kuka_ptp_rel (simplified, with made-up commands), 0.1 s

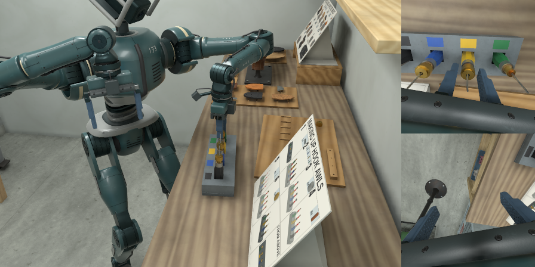R joints 116 50 -86 107 -74 103 -106, 428 -217 1115, 14 0 -99, 26 97 4, 110. L joints 101 44 -99 115 96 -86 109, 401 154 942, 0 0 -100, -62 78 0, 34. Torso joints 357. Base. Camera 1298 -543 1565, -72 49 -48, 57 82 -2

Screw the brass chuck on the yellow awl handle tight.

L: PTP_REL {A1 -0.08, A2 -0.03, A3 0.09, A4 -0.14, A5 0.06, A6 0.00, A7 11.59}
